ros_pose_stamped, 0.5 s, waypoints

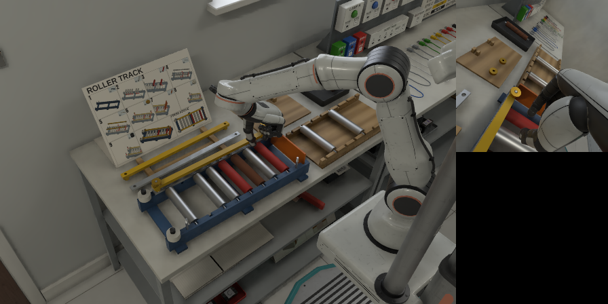R 543 119 132, 1 -1 -100, 0 -100 1, 13, tips 21 42 177, 22 91 178, 9 62 106, -14 57 94, -30 56 85. Base. Camera -255 830 1106, 58 -42 -70, -59 -81 0
pose: {position: {x: 0.5432, y: 0.1190, z: 0.1322}, orientation: {x: 1.000, y: -0.001, z: 0.005, w: 0.005}}
gripper: {position: 0.0134}
thumb: {thumb_x: 0.0215, thumb_y: 0.0417, thumb_z: 0.1769}
index: {index_x: 0.0216, index_y: 0.0912, index_z: 0.1783}
middle: {middle_x: 0.0090, middle_y: 0.0615, middle_z: 0.1058}
ring: {ring_x: -0.0138, ring_y: 0.0573, ring_z: 0.0937}
little: {little_x: -0.0302, little_y: 0.0555, little_z: 0.0845}
base: {forward: 0.0000, left: 0.0000, turn_left: 0.000}

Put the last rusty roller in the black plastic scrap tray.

pose: {position: {x: 0.5095, y: 0.1937, z: 0.1000}, orientation: {x: 1.000, y: 0.012, z: -0.004, w: -0.002}}
gripper: {position: 0.0136}
thumb: {thumb_x: 0.0216, thumb_y: 0.0415, thumb_z: 0.1769}
index: {index_x: 0.0212, index_y: 0.0913, index_z: 0.1783}
middle: {middle_x: 0.0088, middle_y: 0.0616, middle_z: 0.1059}
ring: {ring_x: -0.0139, ring_y: 0.0572, ring_z: 0.0932}
little: {little_x: -0.0295, little_y: 0.0554, little_z: 0.0843}
base: {forward: 0.0001, left: -0.0004, turn_left: 0.000}
